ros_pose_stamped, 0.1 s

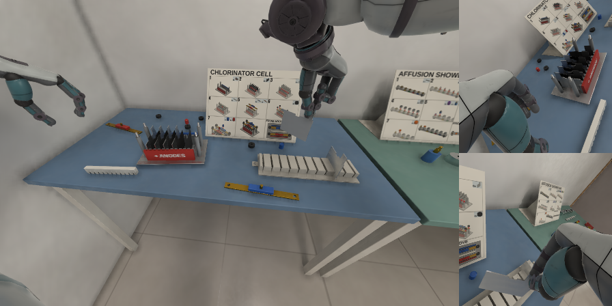R 710 -33 235, 6 -6 -100, 68 -73 9, 0, tips 21 51 152, 25 65 154, 9 55 78. L 470 661 206, 0 0 -100, -97 26 0, 50, tips 22 -23 153, 30 -93 154, 6 -93 154. Camera 255 31 421, 71 28 -65, 37 -93 0
right_pose: {position: {x: 0.7095, y: -0.0330, z: 0.2350}, orientation: {x: 0.931, y: 0.364, z: 0.015, w: 0.040}}
right_gripper: {position: 0.0000}
right_thumb: {thumb_x: 0.0208, thumb_y: 0.0507, thumb_z: 0.1521}
right_index: {index_x: 0.0253, index_y: 0.0654, index_z: 0.1544}
right_middle: {middle_x: 0.0087, middle_y: 0.0555, middle_z: 0.0784}
left_pose: {position: {x: 0.4701, y: 0.6612, z: 0.2057}, orientation: {x: -0.608, y: 0.794, z: -0.001, w: 0.000}}
left_gripper: {position: 0.0501}
left_thumb: {thumb_x: 0.0217, thumb_y: -0.0227, thumb_z: 0.1531}
left_index: {index_x: 0.0296, index_y: -0.0928, index_z: 0.1544}
left_middle: {middle_x: 0.0060, middle_y: -0.0935, middle_z: 0.1543}

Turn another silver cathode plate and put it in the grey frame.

right_pose: {position: {x: 0.7078, y: -0.0059, z: 0.2350}, orientation: {x: 0.897, y: 0.440, z: 0.022, w: 0.033}}
right_thumb: {thumb_x: 0.0255, thumb_y: 0.0809, thumb_z: 0.1380}
right_index: {index_x: 0.0310, index_y: 0.0351, index_z: 0.1390}
right_middle: {middle_x: 0.0088, middle_y: 0.0547, middle_z: 0.0789}
left_pose: {position: {x: 0.4699, y: 0.6613, z: 0.2057}, orientation: {x: -0.608, y: 0.794, z: -0.001, w: 0.000}}
left_gripper: {position: 0.0502}
left_thumb: {thumb_x: 0.0217, thumb_y: -0.0225, thumb_z: 0.1534}
left_index: {index_x: 0.0296, index_y: -0.0922, index_z: 0.1548}
left_middle: {middle_x: 0.0059, middle_y: -0.0934, middle_z: 0.1540}
